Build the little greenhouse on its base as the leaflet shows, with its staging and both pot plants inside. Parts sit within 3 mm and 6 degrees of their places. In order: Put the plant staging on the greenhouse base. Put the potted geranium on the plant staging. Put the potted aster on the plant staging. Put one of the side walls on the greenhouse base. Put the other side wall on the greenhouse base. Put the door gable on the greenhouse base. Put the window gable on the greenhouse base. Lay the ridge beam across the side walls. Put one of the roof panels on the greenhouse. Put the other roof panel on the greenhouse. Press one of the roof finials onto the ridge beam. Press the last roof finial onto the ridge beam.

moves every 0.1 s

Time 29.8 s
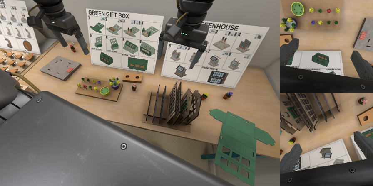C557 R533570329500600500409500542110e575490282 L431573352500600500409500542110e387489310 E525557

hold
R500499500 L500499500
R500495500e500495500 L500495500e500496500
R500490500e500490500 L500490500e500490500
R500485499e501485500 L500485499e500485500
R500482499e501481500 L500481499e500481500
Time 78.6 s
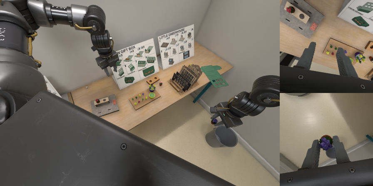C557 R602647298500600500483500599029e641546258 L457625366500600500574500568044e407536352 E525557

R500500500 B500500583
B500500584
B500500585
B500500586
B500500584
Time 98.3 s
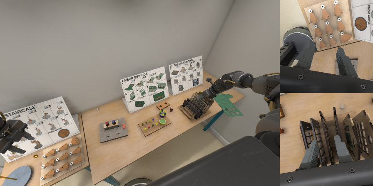C546 R620664396479592532589505545034e630567320 L375628292500600500503500600044e349540242 E480546

hold
hold
hold
R499508501500500500486
R499515501
R499516500499499500500
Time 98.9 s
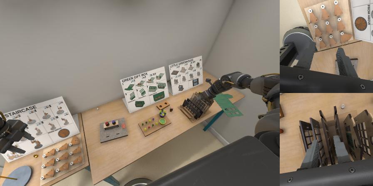C546 R619666397478592531589505545024e629569321 L375628292500600500503500600044e349540242 E480546

R501510500
R500505500
hold
hold
hold
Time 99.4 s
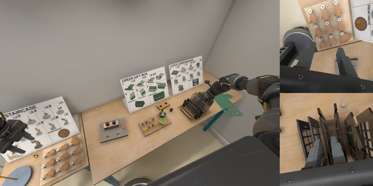C546 R619669397478593531589506546020e627570322 L375628292500600500503500600044e349540242 E480546

R500500500500501500480
hold
hold
hold
hold
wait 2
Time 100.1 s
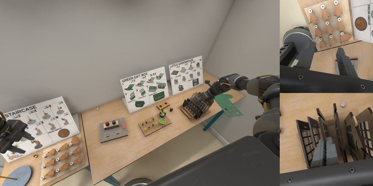C546 R620669397478593531589506545004e627570322 L375628292500600500503500600044e349540242 E480546

hold
R502484500
R503467501500499500500
R499446501500495500500
R491437500499492499500
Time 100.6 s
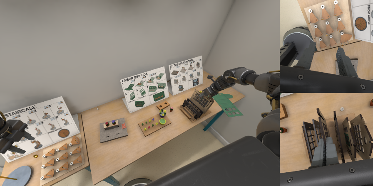C546 R619655397478593530587505549004e630565319 L375628292500600500503500600044e349540242 E480546

R474436497499489498500e508469495
R457446495499487498500
R442466493499486498500
R432485493498485498500
R427498494498485498500
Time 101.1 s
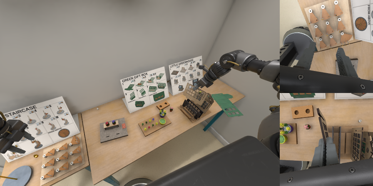C546 R596637394475594524575503566004e631555320 L375628292500600500503500600044e349540242 E480546

R426502495499484498500
R427503495499483499500
R427502495499483499500e468498529
R427503496500482499500
R425503496500482499500
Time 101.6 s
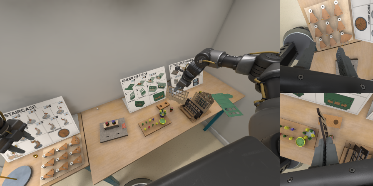C546 R560638392472595515553502585004e617554333 L375628292500600500503500600044e349539242 E480546

R424503495500482500500
R423502494500482500500
R423503490500482501500
R425503487500482501500
R426503483500482501500e448500519
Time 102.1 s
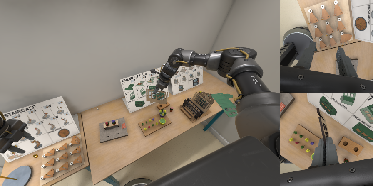C546 R523640387469595506525502597004e594556346 L375628292500600500503500600044e349539242 E480546

R428501482500482501500
R428500479500483501500
R429500478501483502500
R428501475501484502500
R428502472501485502500
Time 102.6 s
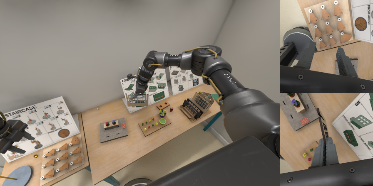C546 R488641376466594497496502600004e567557352 L375629292500600500503500600044e349540242 E480546

R431503469501486502500
R433504468501486502500
R433506468501487503500
R434510470500489502500
R437520472500492502500
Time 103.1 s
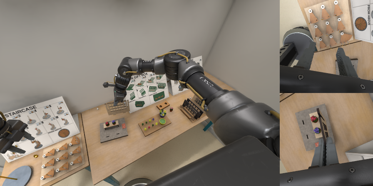C546 R455644362465593490475501597004e538560350 L375628292500600500503500600044e349540242 E480546

R444529476501495501500
R460536483501498501500
R477538490
R492533496
R499525499
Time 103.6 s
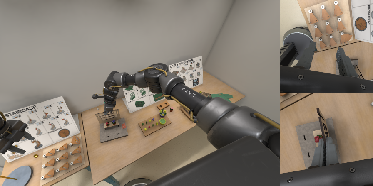C546 R441661355464593489472500596004e519571341 L375629292500600500503500600044e349540242 E480546

R502514501
hold
hold
hold
hold
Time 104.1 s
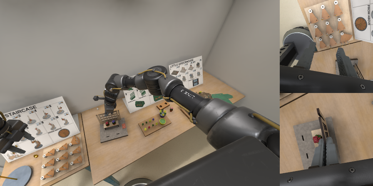C546 R441663355464593490472500596004e519574340 L375629292500600500503500600044e349540242 E480546

R501502499
R502505498
hold
hold
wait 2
R500500500
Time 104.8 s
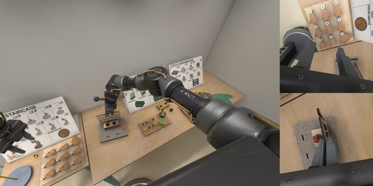C546 R441665355464593490472500596004e519575340 L375629292500600500503500600044e349540242 E480546

R500502500
R500504499
R501504499
hold
hold
hold
